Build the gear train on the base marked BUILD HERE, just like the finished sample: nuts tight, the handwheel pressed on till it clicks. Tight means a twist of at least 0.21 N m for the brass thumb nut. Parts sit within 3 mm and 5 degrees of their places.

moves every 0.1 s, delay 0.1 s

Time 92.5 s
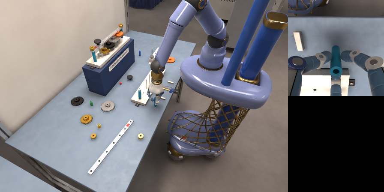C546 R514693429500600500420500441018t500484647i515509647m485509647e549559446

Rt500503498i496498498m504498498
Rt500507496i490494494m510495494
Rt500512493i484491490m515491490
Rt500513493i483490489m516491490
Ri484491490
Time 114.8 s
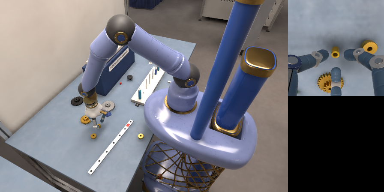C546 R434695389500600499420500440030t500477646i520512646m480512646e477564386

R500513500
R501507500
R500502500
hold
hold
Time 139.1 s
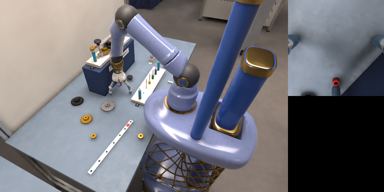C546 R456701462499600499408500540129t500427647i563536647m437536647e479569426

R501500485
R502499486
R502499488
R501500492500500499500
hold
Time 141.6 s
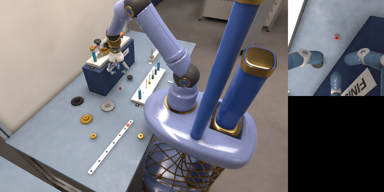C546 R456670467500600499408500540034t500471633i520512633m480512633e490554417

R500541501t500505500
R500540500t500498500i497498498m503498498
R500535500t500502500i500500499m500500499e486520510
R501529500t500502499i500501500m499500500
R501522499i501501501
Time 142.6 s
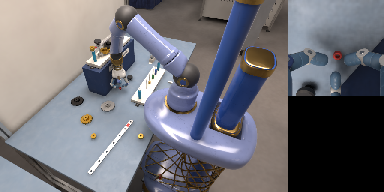C546 R456698468500600499408500540029t500478632i519511633m480511632e479570426

R500501500
R499508499
R498515499
R498516500
R499512500
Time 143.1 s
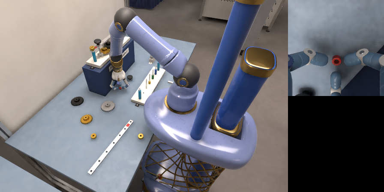C546 R455702467500600499408500540029t500478632i519511633m480511632e478572427

R500507500
hold
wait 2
Rt500505500i496497500m504498500
hold
Ri495497500m504498500
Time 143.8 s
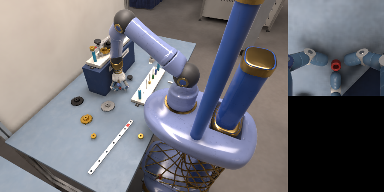C546 R455705467500600499408500540027t500479632i519511633m481511633e477575429

Rt500503500i495498500m504498500
Rt500503500i495498500m504498500
Rt500503500i495497500m504498500
Rt500504500i495497500m504498500
Rt500500499i498499498m502499498
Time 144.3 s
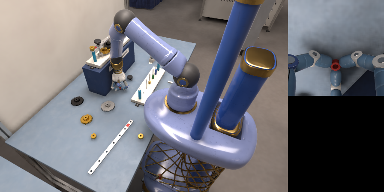C546 R455705467500600499408500540014t500485633i512507633m487508633e477575429

Rt500502498i495497496m505497496
Rt500505496i492495493m508495494
Rt500506496i491495493m509495494
Ri492496494
Rm508496495
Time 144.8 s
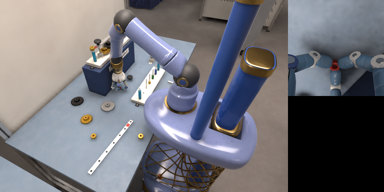C546 R455705467500600499408500540011t500485632i510506632m488506632e477575429

hold
Ri493496495
R501495500
R501488500
R507479499500497500500
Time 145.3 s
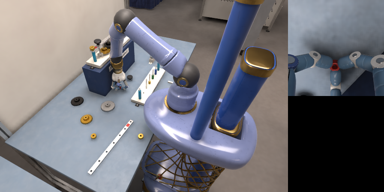C546 R455704467500600499408500540011t500485631i510506632m488506632e477574429

R518471497500490500500
R530467496500482500500
R538468496500474500500
R543469495500468499500
R544470494500465499500
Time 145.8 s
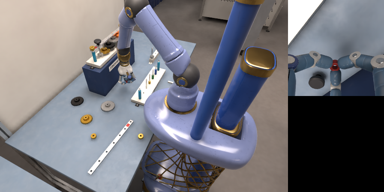C546 R469688466499600500400499510011t500485631i510506632m488506632e489559427

R545471494499464499500
R546472494499466499500
R544476494500471499500
R539482495500479499500
R529491496500487499500
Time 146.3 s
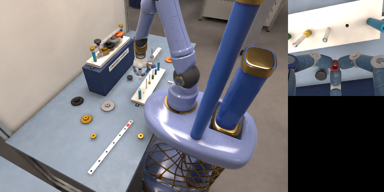C546 R493674463499600500412499452011t500485631i510506632m488507632e513544424

R518502498499494499500
R509507499
R503505500500500499500
hold
R500499500
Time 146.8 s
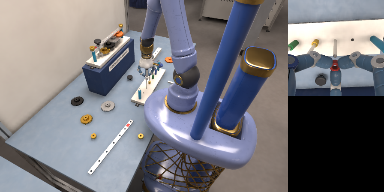C546 R500674463500600499416500445011t500485631i510506632m488507632e518542424

hold
R500504500499500499500
R501512500499500498500e487507508
R501515500499500498500
R500513500
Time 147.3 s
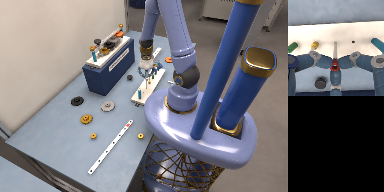C546 R500677463502600498416501445011t500485631i510506632m488507632e515543426

R501508500
hold
R500501499
hold
Ri494495495m508495494
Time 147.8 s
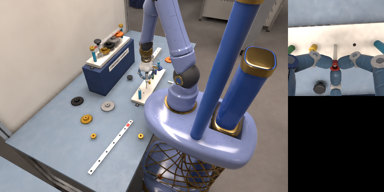C546 R500681462502600498416501445011t500485631i510506632m488507632e513545429

R500503500
R500510500
R500519500
R500526500
R500528500
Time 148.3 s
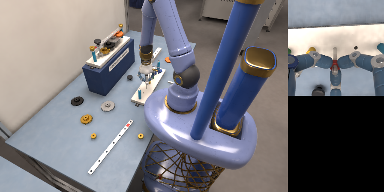C546 R500687462503600498416501445011t500485631i511505632m488506632e511548432

R500528501
R500524501
R500516500
R500509500
hold
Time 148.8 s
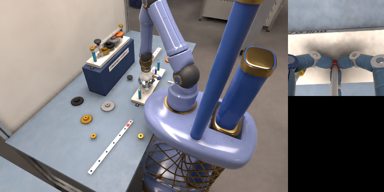C546 R500699463502600498416501445011t500485631i511505632m488506632e506558444

hold
hold
Rt500503499i496498498m504497498
R501499500t500500499i499500500m501500500
Rt500499500i501500500m499500500
Rt500498500i502500500m499501500
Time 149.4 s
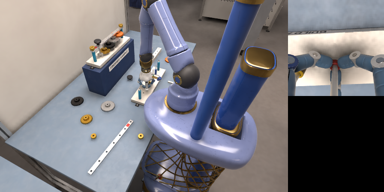C546 R500699463502600498416501445012t500485632i511506632m488507632e506558444

Rt500498500i502501499m498501499
Rt500497499i502501499m498501499
Rt500495500i507504500m494503500
hold
R500499500t500497501i505504501
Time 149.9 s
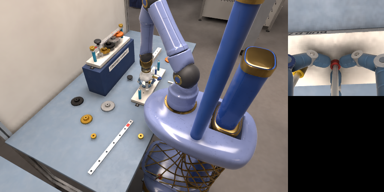C546 R500699463502600498416501445020t500481631i514508632m484509632e506558444

R500493500
R500484500m500501500
R500471500
R500460500
R500456500
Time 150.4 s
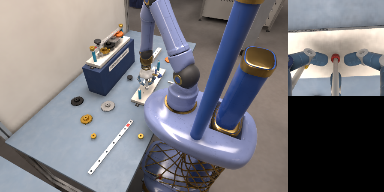C546 R500692463502600498416501445029t500478632i519511633m481511632e509553438

R500457501
R501467510
R503478521e506496493
R504487535
R505492546500499500500
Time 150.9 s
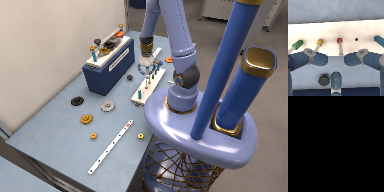C546 R501673467502600498416501445029t500478632i519511633m481511632e517543425

R507497552
R508500552500499500500
R508501552
R509500553501499501500
R509500552
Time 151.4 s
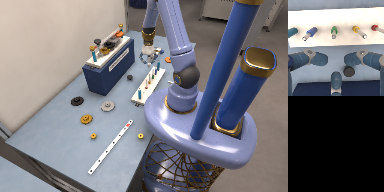C546 R504671494502600497417500444029t500478632i519511633m481511632e516550439

R508500551502499501500
R507501552
R507501552501499500500
R507501552501499500500e501531529
R507500552502499501500e502534528
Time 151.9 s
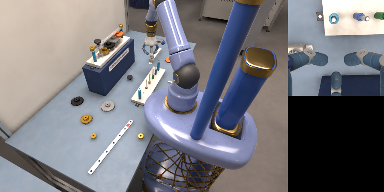C546 R508671522501600498418500442029t500478632i519511633m481511632e517563456

R507500550
R507501547501499501500
R506501536
R504501524
R501500513
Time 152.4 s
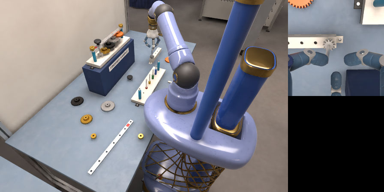C546 R511671547500600498419499441029t500478632i519511633m481511632e520584470

hold
hold
R500500499501500500500
R500500500
Rt500502500i499499500m501499500
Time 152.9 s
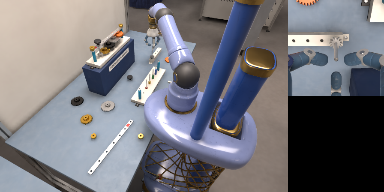C546 R512671550500600499419500441029t500478632i519511633m481511632e521588472

R500508500i498499499m502499499
R499519500t500501500i499499500m501499500
R499528500t500501499i498499499m501499499
R500534500t500503499i495497498m504497498
R500530500t500499500i499500500m501500500
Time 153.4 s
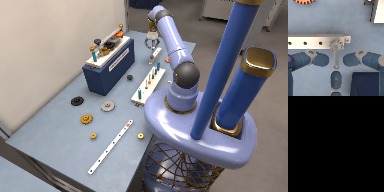C546 R511679550500600499419500441025t500479632i518510632m482510632e521591473

R500521500t500502500i497498499m503499499
R500511500t500499501i502501501m499501502
hold
hold
hold
